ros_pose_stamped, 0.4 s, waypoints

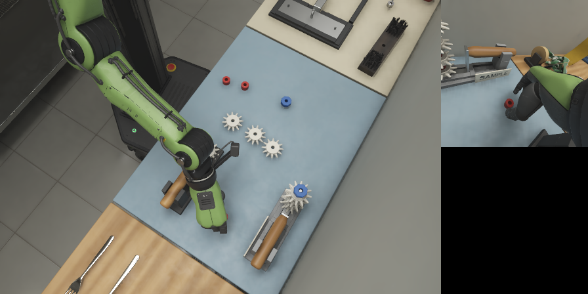R 503 -478 35, 14 8 -99, 51 -86 0, 25, tips 15 19 124, 15 75 125, 6 43 74, -10 40 66. Base. Camera 580 -625 916, -16 32 -93, 91 41 -1
pose: {position: {x: 0.5033, y: -0.4778, z: 0.0347}, orientation: {x: -0.961, y: -0.265, z: -0.076, w: 0.020}}
gripper: {position: 0.0251}
thumb: {thumb_x: 0.0148, thumb_y: 0.0189, thumb_z: 0.1240}
index: {index_x: 0.0148, index_y: 0.0746, index_z: 0.1253}
middle: {middle_x: 0.0062, middle_y: 0.0433, middle_z: 0.0742}
ring: {ring_x: -0.0100, ring_y: 0.0402, ring_z: 0.0663}
base: {forward: 0.0000, left: 0.0000, turn_left: 0.000}

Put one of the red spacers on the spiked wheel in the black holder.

pose: {position: {x: 0.5041, y: -0.4756, z: 0.0174}, orientation: {x: -0.957, y: -0.278, z: -0.076, w: 0.022}}
gripper: {position: 0.0049}
thumb: {thumb_x: 0.0149, thumb_y: 0.0327, thumb_z: 0.1240}
index: {index_x: 0.0159, index_y: 0.0577, index_z: 0.1255}
middle: {middle_x: 0.0061, middle_y: 0.0433, middle_z: 0.0749}
ring: {ring_x: -0.0100, ring_y: 0.0402, ring_z: 0.0670}
